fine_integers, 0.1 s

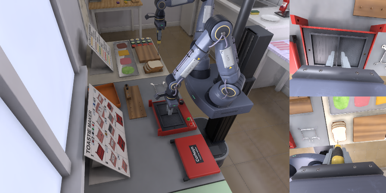R 319 -353 1110, 0 0 -100, 0 -100 0, 29. L 380 162 888, 0 0 -100, 0 -100 0, 20. Base. Camera 662 840 1691, -14 -71 -69, -98 20 -1
31950,-35348,111014,31414,-44,25,2931,38016,16240,88811,31392,17,35,2027,0,0,0

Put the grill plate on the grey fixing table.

31977,-35336,111031,31416,-42,22,34,38006,16192,88161,31390,9,32,2027,-7,-11,-4
